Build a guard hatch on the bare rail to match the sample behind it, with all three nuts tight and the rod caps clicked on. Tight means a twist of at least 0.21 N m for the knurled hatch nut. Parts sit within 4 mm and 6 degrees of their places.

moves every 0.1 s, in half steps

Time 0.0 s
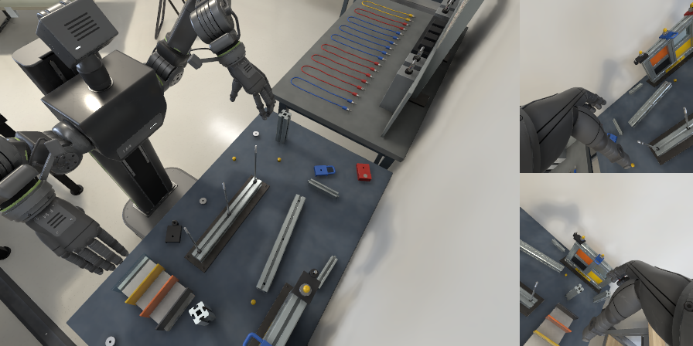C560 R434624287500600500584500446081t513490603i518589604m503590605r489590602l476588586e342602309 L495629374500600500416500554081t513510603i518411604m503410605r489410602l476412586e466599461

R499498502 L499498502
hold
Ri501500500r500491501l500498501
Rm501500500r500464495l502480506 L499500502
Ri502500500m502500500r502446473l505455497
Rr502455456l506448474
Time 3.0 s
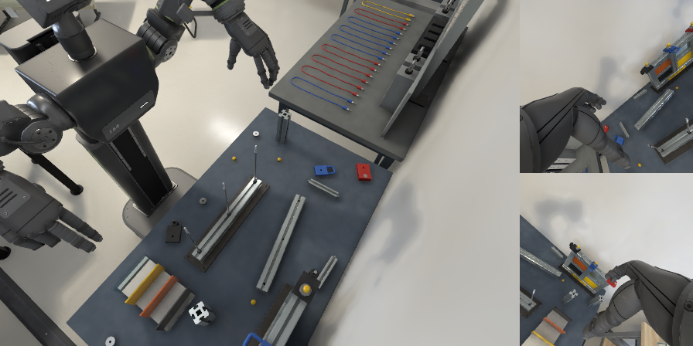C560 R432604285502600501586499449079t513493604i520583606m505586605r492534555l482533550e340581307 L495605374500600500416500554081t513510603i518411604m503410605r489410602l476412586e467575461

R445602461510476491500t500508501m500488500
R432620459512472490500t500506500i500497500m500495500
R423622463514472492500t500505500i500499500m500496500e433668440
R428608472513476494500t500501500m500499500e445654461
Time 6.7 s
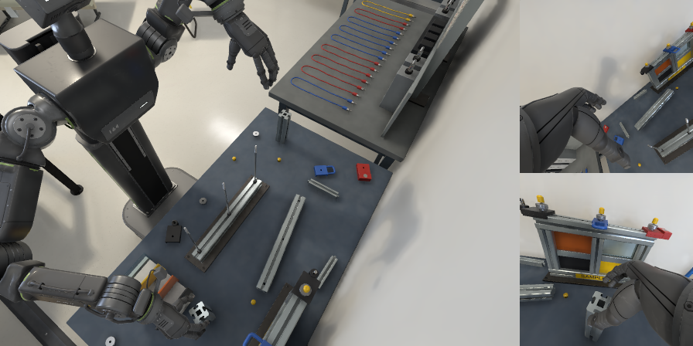C560 R465699264540587530561499421058t513504605i520574606m505574605r492534556l482533550e359662284 L495605373500600500416500554081t513510603i518411604m503410605r489410602l476412586e466574461

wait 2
R499498502
hold
R499508502
R501522502
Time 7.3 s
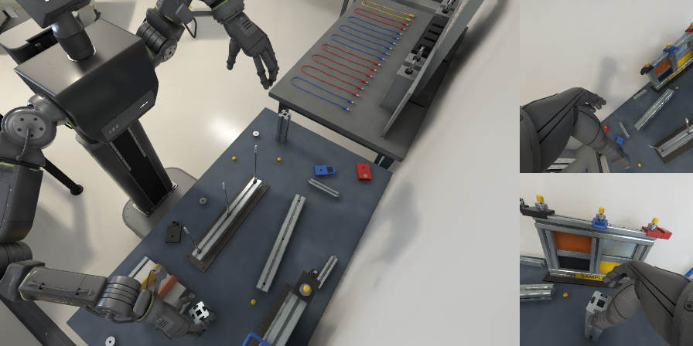C560 R465699263540587530561499420058t513504605i520574606m505574605r492534556l482533550e359662284 L495605373500600500416500554081t513510603i518411604m503410605r489410602l476412586e466574461

R501534502
R501542502
R499544502502502499500
R499542502
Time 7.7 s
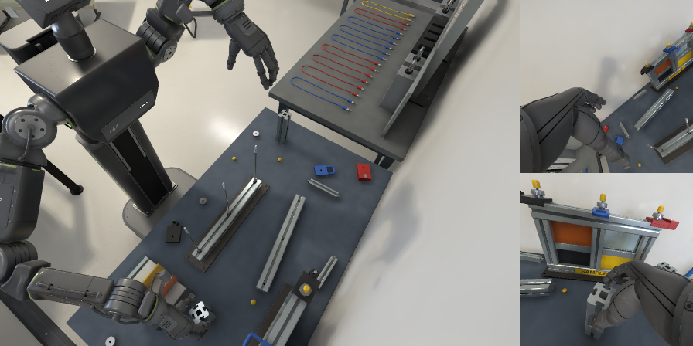C560 R465707263540586530560500420058t513504605i520574606m505574605r492534556l482533550e359665285 L495605373500600500416500554081t513510603i518411604m503410605r489410602l476412586e466575461

R499528502
hold
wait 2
Ri500499500m500498500
Rt500502500i500496500m500495500
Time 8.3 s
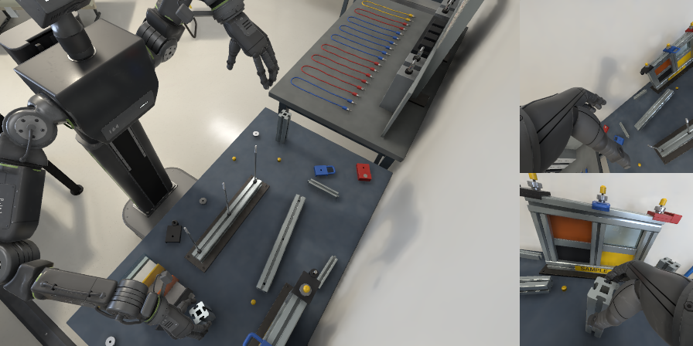C560 R465710263540586530560500420058t513504605i520574606m505574605r492534556l482533550e360667286 L495605373500600500416500554081t513510603i518411604m503410605r489410602l476412586e466574461

hold
Ri500496500m500495500
Rt500502500i500496500m500495500
Ri500496500m500495500
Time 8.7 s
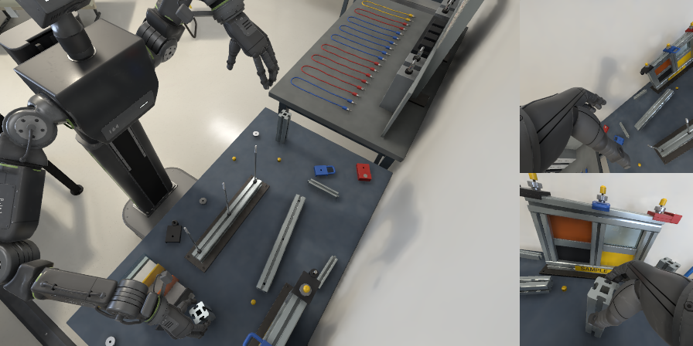C560 R465710263540586530560500420050t513506605i520569606m505568605r492534556l482533550e360667286 L495605373500600500416500554081t513510603i518411604m503410605r489410602l476412586e466574461

Rt500502500i500496500m500495500
Rt500502500i500495500m500495500
Rt500502500i500495500m500495500
Rt500503500i500494500m500495500
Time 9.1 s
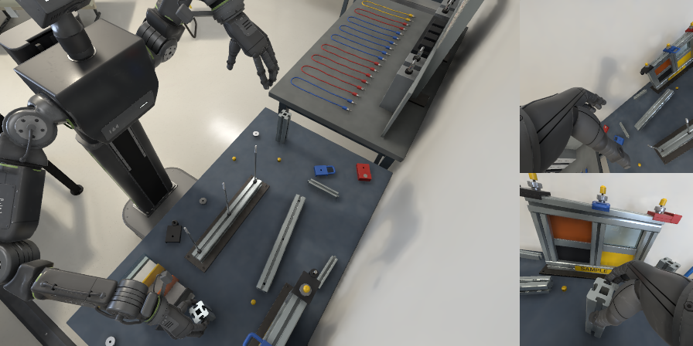C560 R465710263540586530560500420043t513508605i520564606m505562605r492534556l482533550e360667286 L495605373500600500416500554081t513510603i518411604m503410605r489410602l476412586e466574461

Ri500494500m500495500
Rt500504500i500494500m500495500
Rt500499500i500494500m500500499
Rt500502499i500498499m500498499
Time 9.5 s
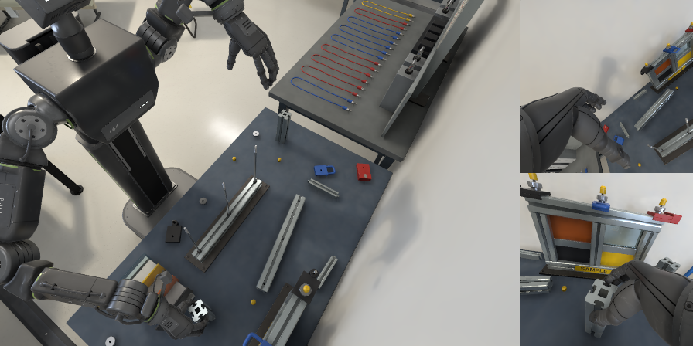C560 R465710263540586530560500420038t513508605i520558606m505559605r492534556l482533550e360667286 L495605373500600500416500554081t513510603i518411604m503410605r489410602l476412586e466574461

Rt501510498i500496498m500495498r500500498l501500498
Rt501519498i499494498m500492498
R499496502t501519497i499492498m500492497r500500497
R499482504t501519497i499490498m500490497l501500498
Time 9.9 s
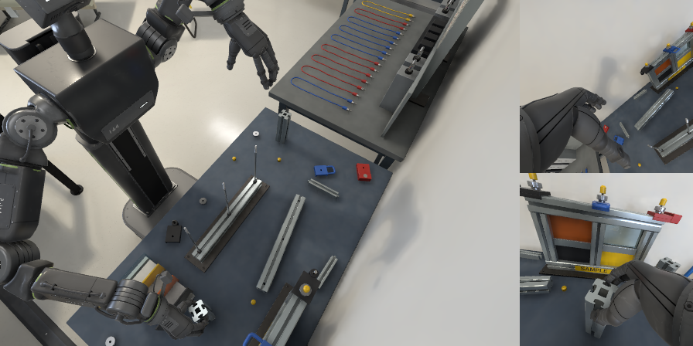C560 R465710263540586530560500420034t512512604i520558605m505558605r492534554l482533548e360667286 L495605373500600500416500554081t513510603i518411604m503410605r489410602l476412586e466575461

R500462508i499488498m499489497r500500498
R504436528498498501500t502518497r500500498l501500498e499478490
R507414554498496501500r500500498l500500498e499472488
R510402580499492502500e505472488
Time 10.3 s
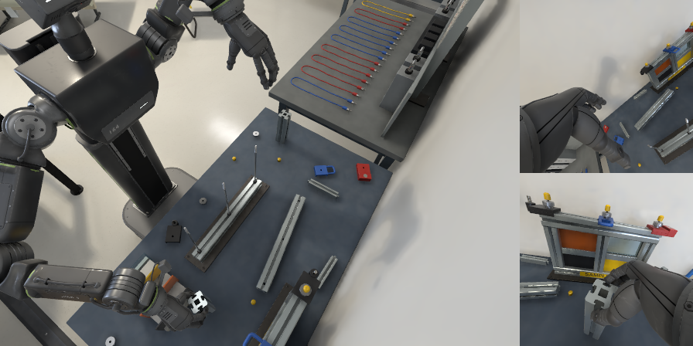C560 R466699269540587530561500421034t512511604i520557606m505557606r492533551l483533546e359663284 L495605373500600500416500554081t513510603i518411604m503410605r489410602l476412586e466575461

R513394598501492502500i498490497m500490496r500500498l500500498
R515392606501490502500
R516392608500490500500
R516392608500488500500t503519497i499490497r500501498l500501499
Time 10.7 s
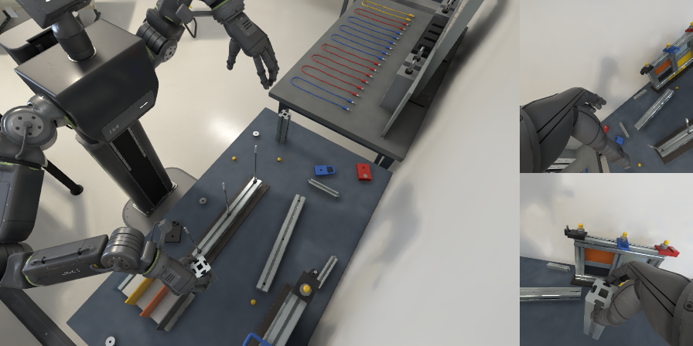C560 R469680288537587532565500424034t512511604i519557606m505557606r492533550l482533545e362660283 L495605373500600500416500554081t513510603i518411604m503410605r489410602l476412586e466575461

R516390608500486500500e553464489
R517388605501484502500e558432484
R517388603499484502500e560404483
R517388605499484502500e561394489
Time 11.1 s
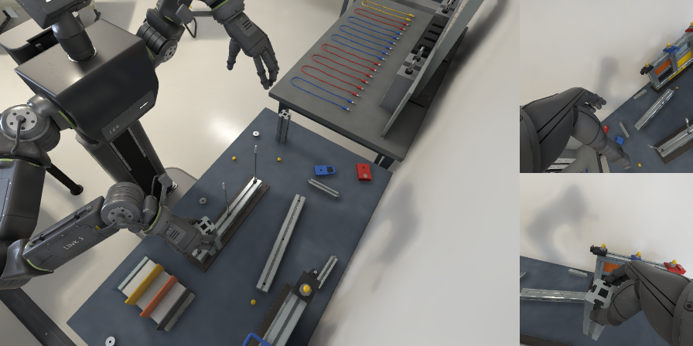C560 R472661306534588534572500430034t513511604i520557606m505557605r492534548l482534544e372650280 L495605373500600500416500554081t513510603i518411604m503410605r489410602l476412586e466575461

R518390607501484502500t501519497r500501499l500501499e562386497 Le501500498
R517394612501482502500e560378508
R515402614499482502500e559374519
R516414616498482501500e556380528
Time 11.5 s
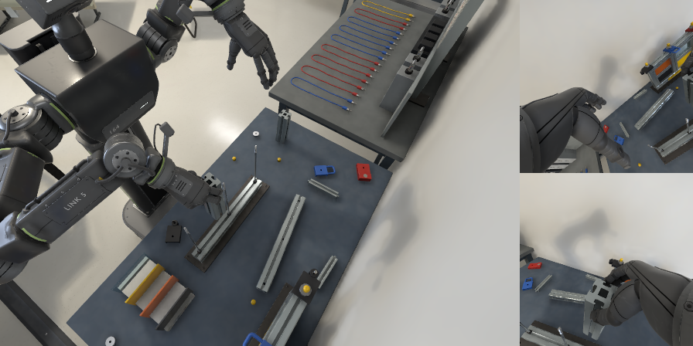C560 R475643326529588537579500438034t513511604i520557606m505557605r492535548l482535543e383629281 L495605373500600500416500554081t513510603i518411604m503410605r489410602l476412586e466575461

R515428614498484501500r499501499e552386537
R510454595500488500500e539412535
R507478571500492500500e530446527
R503494539500494500500e519476515
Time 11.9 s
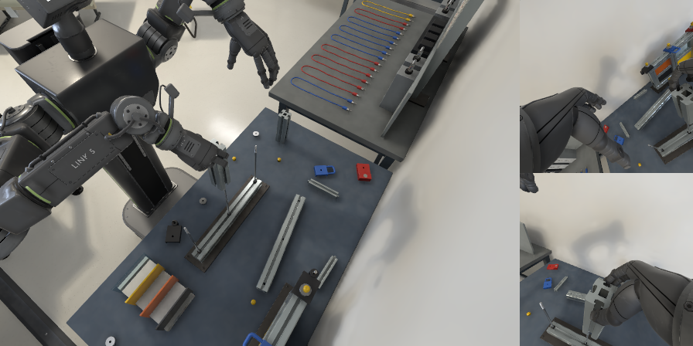C560 R478636342526589538583500444034t513511604i520557606m505557605r491536547l482535543e391612287 L495605374500600500416500554081t513510603i518411604m503410605r489410602l476412586e466575461

R500498516
hold
hold
hold
hold
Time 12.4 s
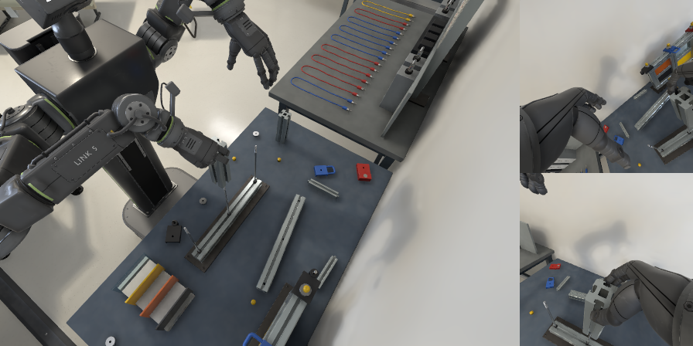C560 R478636343526589539583500445034t513511604i520557606m505557605r491536547l482535543e392611288 L495605374500600500416500554081t513510603i518411604m503410605r489410602l476412586e466575461

hold
R501502498502498499500
R505506495504496501500
R502508493
